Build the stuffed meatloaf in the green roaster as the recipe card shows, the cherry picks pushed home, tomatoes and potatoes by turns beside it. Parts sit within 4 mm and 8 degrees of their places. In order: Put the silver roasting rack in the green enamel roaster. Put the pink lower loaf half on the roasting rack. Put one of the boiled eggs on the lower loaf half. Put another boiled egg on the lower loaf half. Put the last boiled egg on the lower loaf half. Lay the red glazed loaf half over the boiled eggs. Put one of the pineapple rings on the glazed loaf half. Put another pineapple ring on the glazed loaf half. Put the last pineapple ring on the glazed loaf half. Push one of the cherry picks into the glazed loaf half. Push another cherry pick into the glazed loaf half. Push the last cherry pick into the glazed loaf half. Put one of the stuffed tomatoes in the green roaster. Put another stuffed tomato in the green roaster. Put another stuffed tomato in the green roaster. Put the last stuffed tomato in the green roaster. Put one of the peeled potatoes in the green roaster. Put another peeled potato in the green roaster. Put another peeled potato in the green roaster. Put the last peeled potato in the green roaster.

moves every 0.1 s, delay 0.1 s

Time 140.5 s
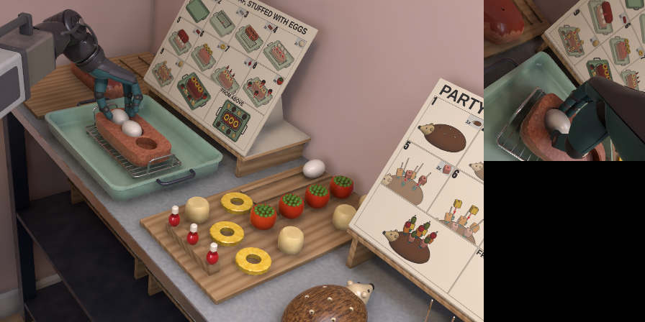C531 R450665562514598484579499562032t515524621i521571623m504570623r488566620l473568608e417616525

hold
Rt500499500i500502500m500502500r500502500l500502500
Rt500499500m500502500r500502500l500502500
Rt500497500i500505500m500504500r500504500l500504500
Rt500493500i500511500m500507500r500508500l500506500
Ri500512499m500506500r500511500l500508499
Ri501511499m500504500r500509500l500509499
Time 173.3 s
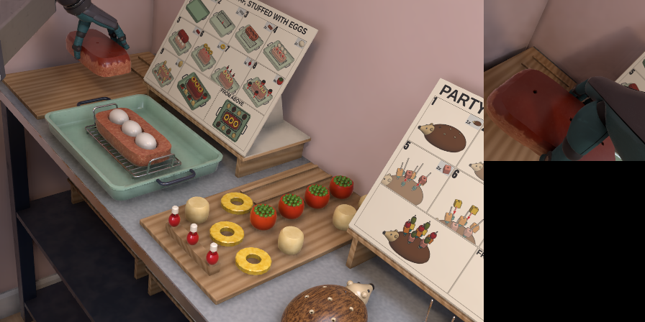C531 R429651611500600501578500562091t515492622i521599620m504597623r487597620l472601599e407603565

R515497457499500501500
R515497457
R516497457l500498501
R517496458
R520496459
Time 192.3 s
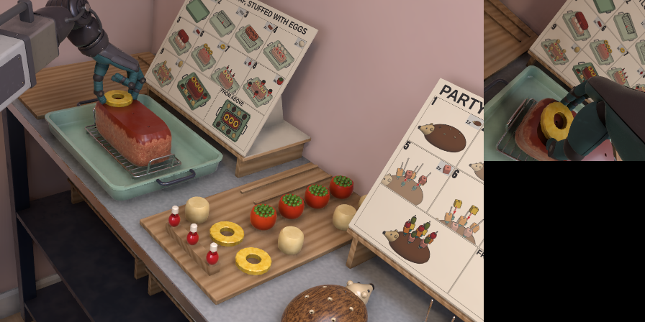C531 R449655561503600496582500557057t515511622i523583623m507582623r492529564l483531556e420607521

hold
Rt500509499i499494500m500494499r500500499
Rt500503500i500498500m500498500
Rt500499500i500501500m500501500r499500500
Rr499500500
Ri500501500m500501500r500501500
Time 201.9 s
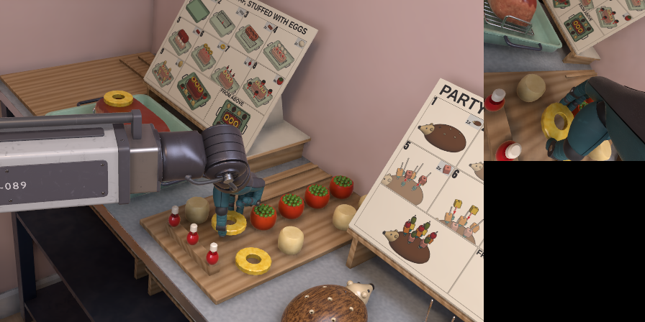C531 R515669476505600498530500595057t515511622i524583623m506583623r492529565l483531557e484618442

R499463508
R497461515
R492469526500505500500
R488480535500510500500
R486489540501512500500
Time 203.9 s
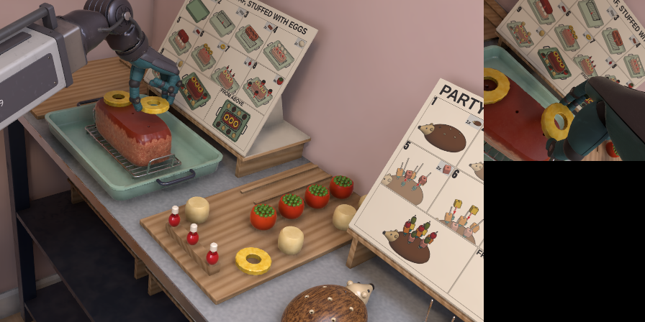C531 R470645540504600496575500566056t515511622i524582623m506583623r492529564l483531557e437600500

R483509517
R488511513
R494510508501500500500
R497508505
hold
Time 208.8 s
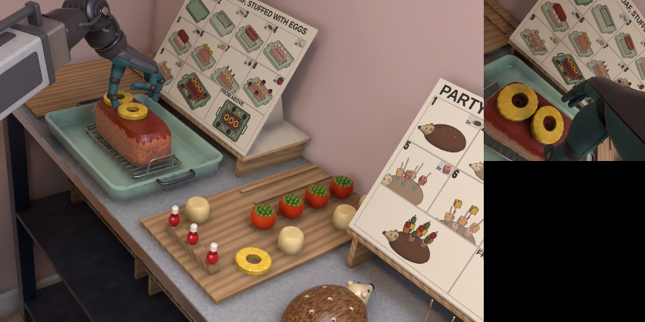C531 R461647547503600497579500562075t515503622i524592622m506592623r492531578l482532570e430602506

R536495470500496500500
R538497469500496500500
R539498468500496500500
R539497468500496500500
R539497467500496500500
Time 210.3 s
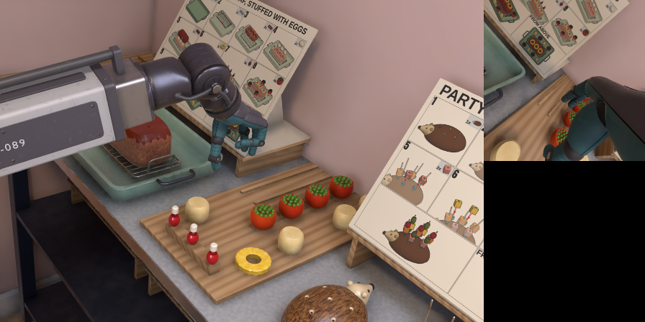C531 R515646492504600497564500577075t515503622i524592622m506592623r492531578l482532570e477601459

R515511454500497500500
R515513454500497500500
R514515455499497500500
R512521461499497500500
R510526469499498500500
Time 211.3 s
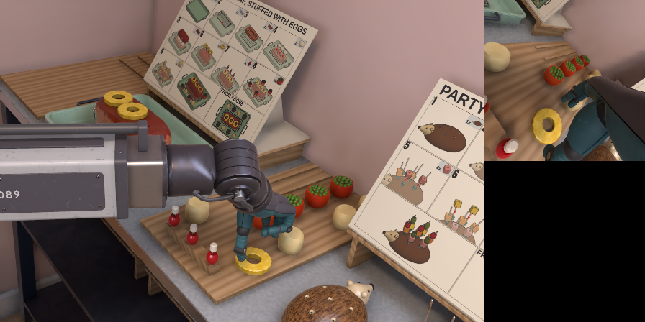C531 R527667458504600497556500583075t515503622i524592622m506592623r492531578l482532570e488618431

R500511501
hold
hold
R501500500
hold
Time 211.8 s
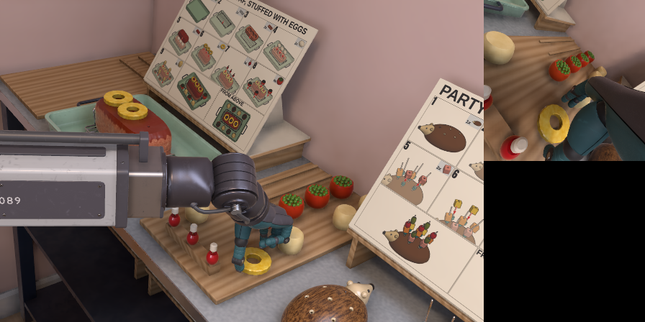C531 R527672459504600497556500583075t515503622i524592622m506592623r492531578l482532570e488622431

R501501500
R501504500500499500500
R501506501
R501507501500499500500
R501507501
R501506500
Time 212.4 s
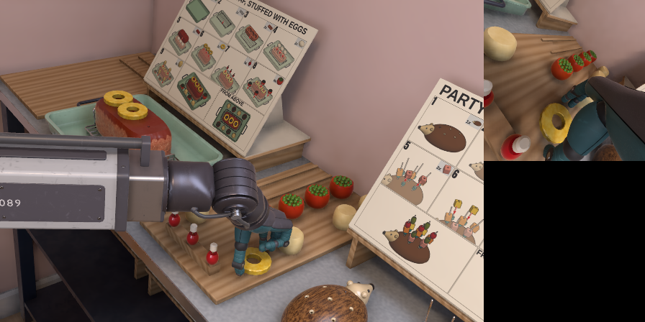C531 R527674459504600497555500583075t515503622i524592622m506592623r492531578l482532570e488623431

R501504500500499500500
hold
hold
Rt500501500i500492501m500498500
Rt500505500i500489501m500495500
Rt500508500m500492500
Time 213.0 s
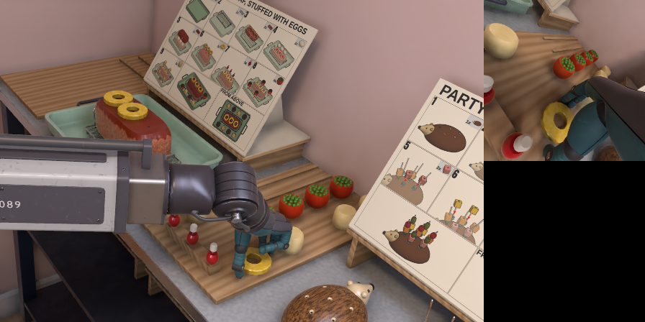C531 R527676459504600497555500584073t515503622i524590622m506592623r492531578l482532570e488624431

Rt500511500m500495500
Rm500495500
Rt500501500m500499500
Rt500506500i499494500m500496499r500500497l501500499
Rt501513499i499490500m500493499r500499496l501499496
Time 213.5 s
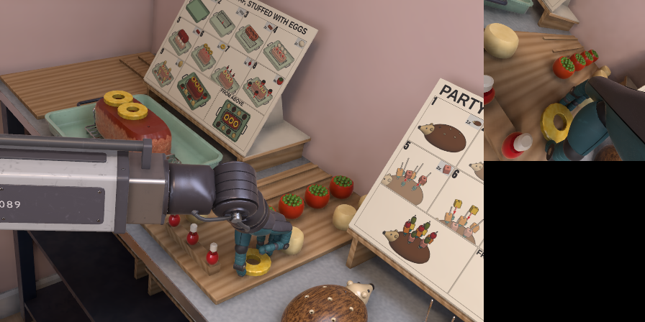C531 R527675459504600497555500584060t515508622i524583623m506584623r492531578l482532570e488624431

Rt501516499i499489500m500492499r500499496
R501502501t501519498i499486499m500491499r500499496l502499496
Rt501519497r500499496l502500496
Rr500499496l501500496
Ri498488499r500499496l501499496
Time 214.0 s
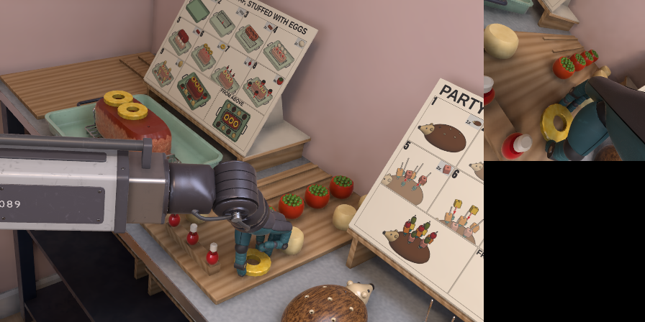C531 R527675459504600497555500584056t515509623i525580623m506581623r492530572l484531563e488624431

Rt502517497m500493499r500499496l500499496
R501501500t501516498i498489499r500499496
R501499500t501514498i499490499m500494499r500499496l500500498
R501497500t501513498r500500496l500501498
R501496500t501512498i499491500m500495499
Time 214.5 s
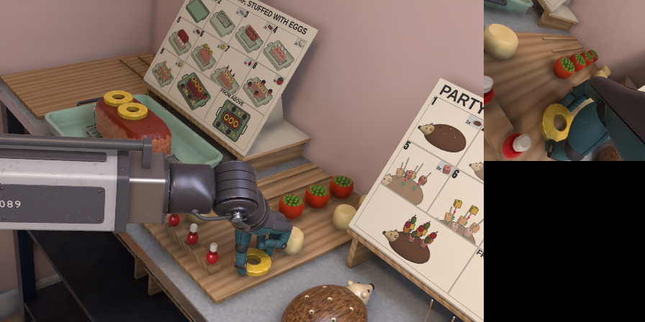C531 R527675459504600497554500584057t515509623i524581623m506581623r492528567l483530558e488624431

R501495501t501510498r500500497
R501494501t500509499i499492500m500496500r500500497
R500492501t500510498i499489499m500494499
R500492500t500514498i499487499m500492499
R501495500
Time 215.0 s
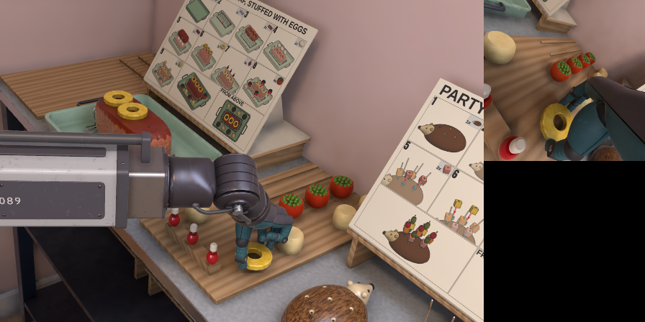C531 R527672459505600497554500584057t516510623i524581623m506582623r492528564l483531556e488622431

Rt500513498i498490500
Rt500512498m500494499
Rt500510499i499491500
Rt500512498i499489499
Rt500515498i499487499m501492499
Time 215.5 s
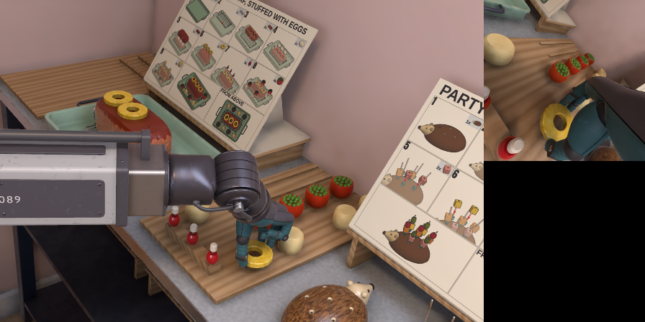C531 R527671459505600497554500584057t516510623i524581623m506581623r492528564l483531556e488621431

R500501501t500516497
Rt500514498i499489500
Rt500512498i499490500m500494499
Rt500511499i498491500
Rt500513498i498488499m500493499
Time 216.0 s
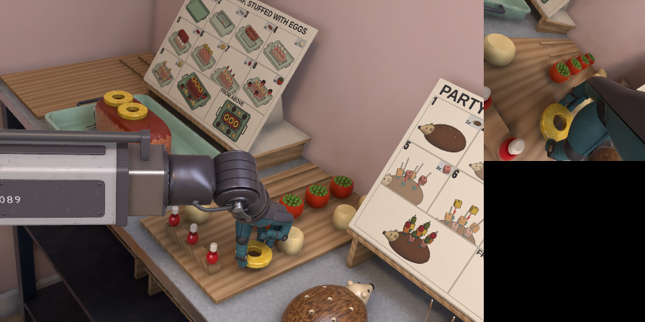C531 R527671459505600497554500584057t515510623i525581623m506582623r492528564l483531556e488621431

Rt500517497i498487499m500491498
R501496501t500518497
R502489501t501517497
R501481503t501516498i499488499m500492499
R500474504t501515498i499489499m500493499
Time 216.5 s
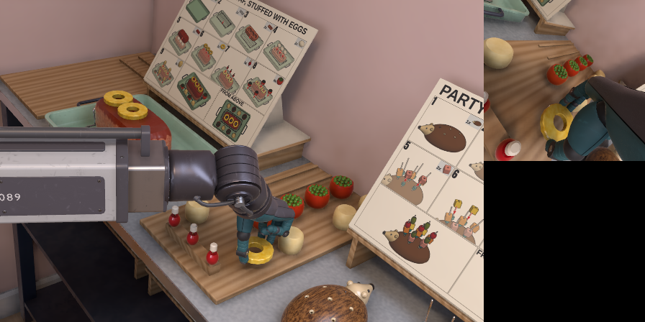C531 R527668459505600497555500584056t515510623i524581623m506581623r492528564l483531556e488619431

R499468507t500514498
R499463512t500513498i498491500m500494499
R497465520500502500500t500511498i498492500m500495499
R494472529500506500500t500509498m500496499
R491481536500508500500t501511498i499489499m500494499
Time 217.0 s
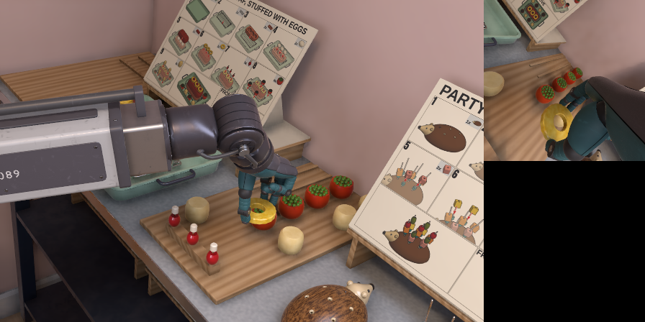C531 R525650466505600497557500582057t515510623i524581623m506582623r492528564l483531556e487605436

R489489541500509500500t501515498i499487499m500491499
R489494543501509500500t501517497i499486499m500490498
R489495543501509500500t500516497i498487499m500491498
R487495541500508500500t500514498i498490500m500493499
R484496539500508500500t500513498
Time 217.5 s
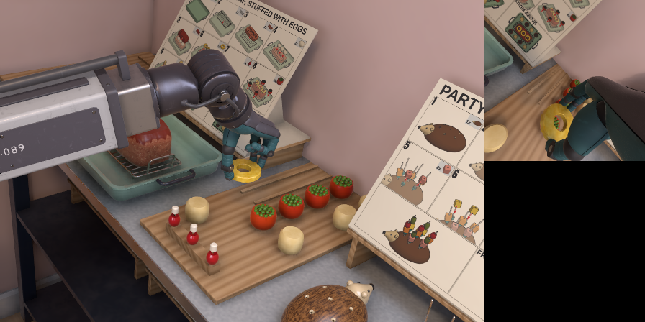C531 R519645486504600496568500573056t515510623i524581623m506581623r492528564l483531556e479600455

R482497538501509500500t500512498i499489499m500494499
R480498537501509500500t500515498i499487499m500492499
R477499537501508500500t500517497i499486499m500491498
R474500536501507500500t500516497i499487499
R472500535500507500500t501514497i498489499m501492498
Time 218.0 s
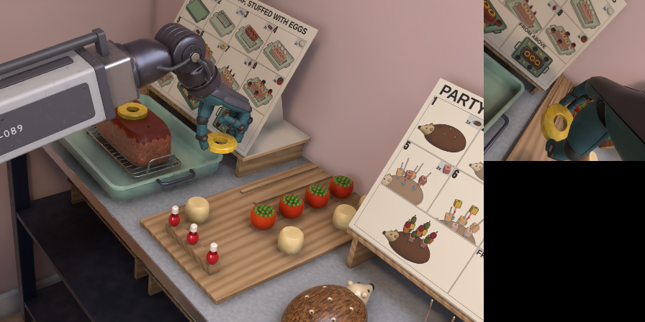C531 R506644508504600496580500560056t515510623i525581623m506581623r492528564l483531556e467599473

R471500532500507501500t501513498i498490499m501493499
R469501530500507501500t501512498i498491499m500494499
R467502528500506501500t500511498
R466503526500506500500t500509498i499491500m500495499
R467502524501506500500t500508498i499492500
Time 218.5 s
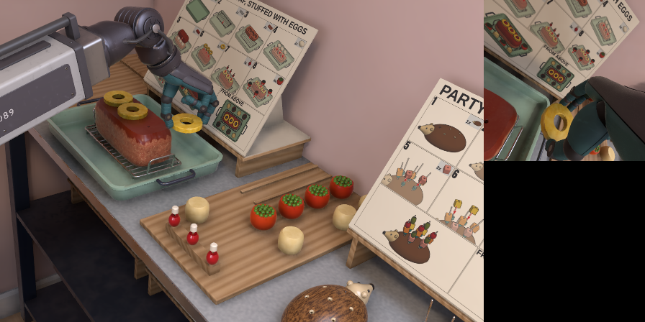C531 R488644524503600495587500549057t516510623i524581623m506582623r492528564l483531556e451599489

R470503521501506501500
R475505518500505501500t499509498i499489499
R481508516500504501500t499510498m500493499
R486510513t500511498
R490511509t500510498i499490500
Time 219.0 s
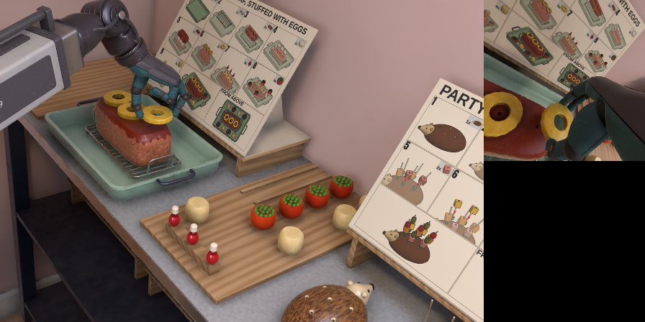C531 R475647533502600495591500541056t515510622i524581623m506582623r492528564l483531556e437601499

R495509505t500509498i499491500
R498506503500500500500t500508499m501494499
Rt500509498i498489499
Rt500511498m500493499
R501500499
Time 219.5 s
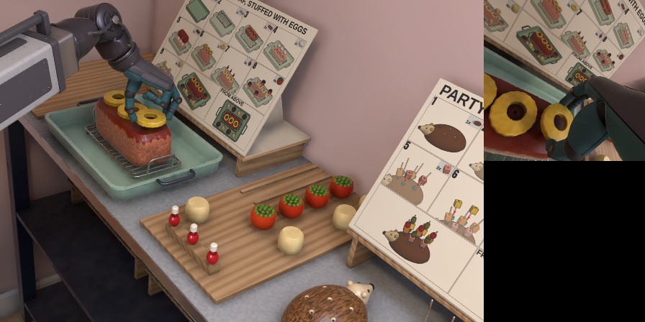C531 R471651536502600495591500540057t515510622i524581623m506582623r492528564l483531556e435605502

Rt500510498i499491500
hold
Rt500508499m500494500
R502500499t500509498i499490499m500494499
Rt500511498i498489499m500493499
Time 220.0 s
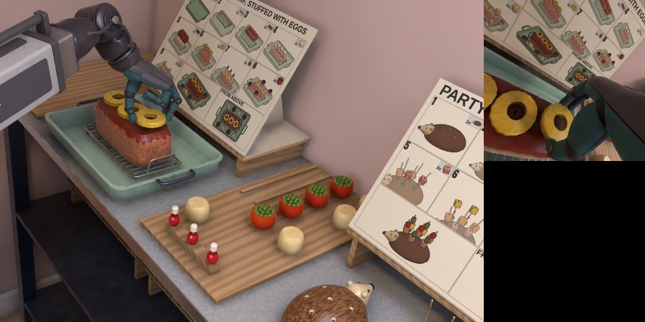C531 R471651536502600495591500540057t515510622i524581623m506582623r492528564l483531556e435605502

hold
Rt500510498i499491500m501494499
Rt500508499i499492500m501495499
Rt500507499
R500502499t500508499i499490500
R499504500t501510498m500494499
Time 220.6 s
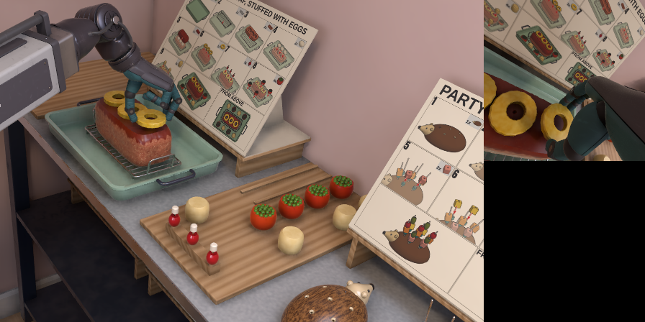C531 R471651536502600495591500540057t515510623i524581623m506582623r492528564l483531556e435605502

R499506500
R500506500t501513498i498489499m500493499
R501505500t501516497i498487499m500491498
R501503500t500517497i498486499m500490498
R501502499t500516497i498487499m500491499
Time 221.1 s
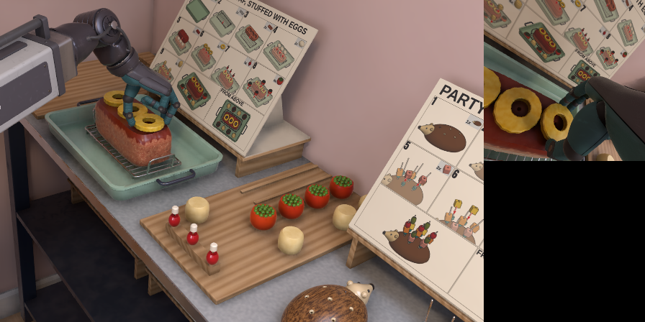C531 R470653536502600495591500540056t516510622i524581623m506582623r492528564l483531556e434607502

R501502499t500515498i498488499m500492499
R501501499t500514498i499489499m500493499
Rt500513498i499490500
Rt500511498i499491500m500494499
Rt500510498i499492499m500495499
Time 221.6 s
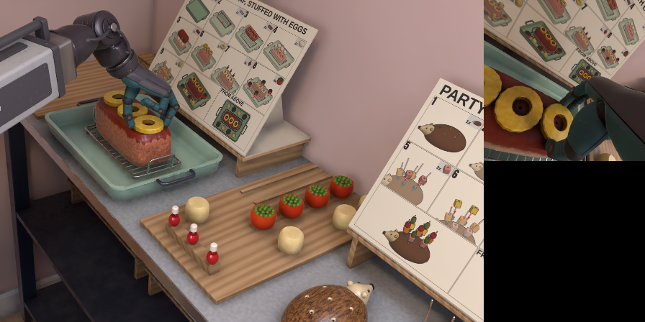C531 R470654536502600495591500540056t515510623i524581623m506581623r492528564l483531556e434608501

Rt500508499i499493500m500496500
Rt500502500i500497500m500498500r500500499
Rt500499500i500500501m500499500r500500499
Rm500500499r499500500
Rt500499500i500501500m500501500r499500500
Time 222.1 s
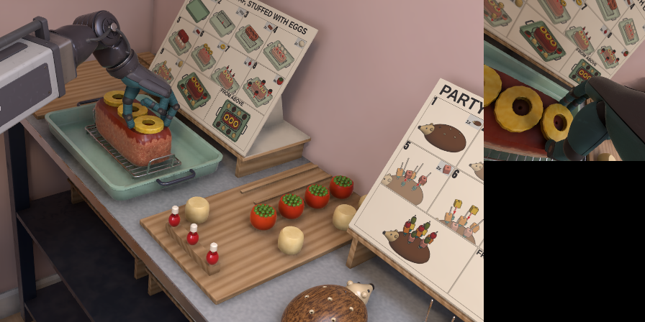C531 R470654536502600495591500540059t515509623i525582623m506582623r492528564l483531556e434608501

Rm500501500r500500499
Rt500497499i500503499m500503500r500500499
Rt500494499i499507499m500507500r500500503l500500504
Ri499508499m500508500r500499505l500500505
Rt500498500r499502508l500501509
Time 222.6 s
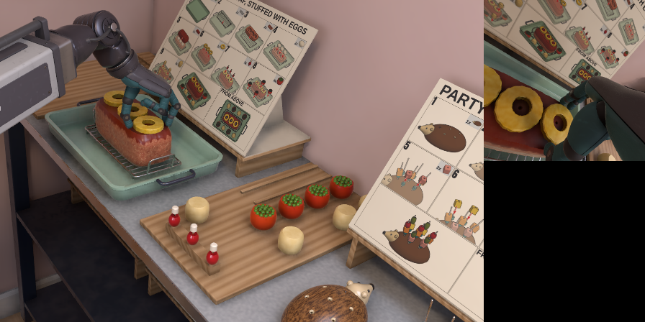C531 R470654536502600495591500540070t515503622i524588623m506588623r492528566l483531558e434608501

Rr500501506l500500505
Rl500500506
Rr500501503l500500505
Rl500501505
Rr499501502l500501502
